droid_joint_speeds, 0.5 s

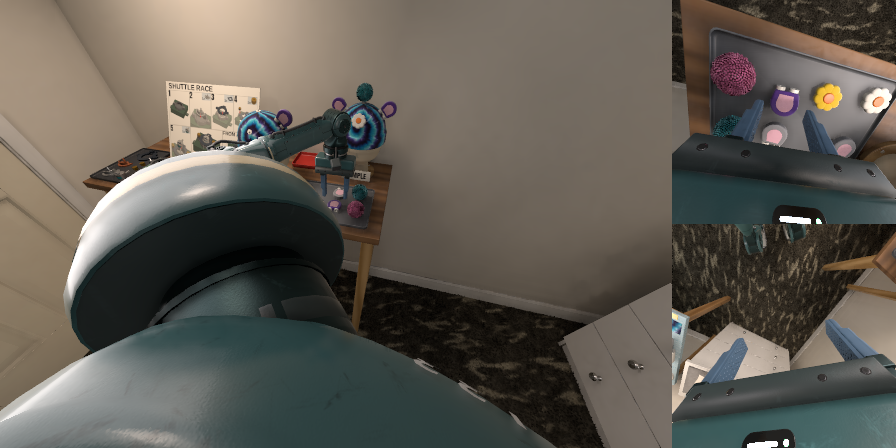R joints 121 7 -76 69 -65 115 -108, 417 0 1269, 0 0 -100, 0 100 0, 110. L joints -3 74 10 84 77 -100 40, 345 573 910, -7 -8 -99, -74 67 0, 56. Torso joints 404. Base. Head 61 44. Camera 69 72 1335, 35 62 -70, 87 -49 0

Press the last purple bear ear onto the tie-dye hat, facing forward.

[0.00, 0.00, 0.00, 0.00, 0.00, 0.00, 0.00, 0.00, -0.03, -0.03, 0.00, -0.01, -0.03, 0.04, -0.02, 0.49, 0.000, 0.000, 0.000, 0.000, 0.00, 0.00]
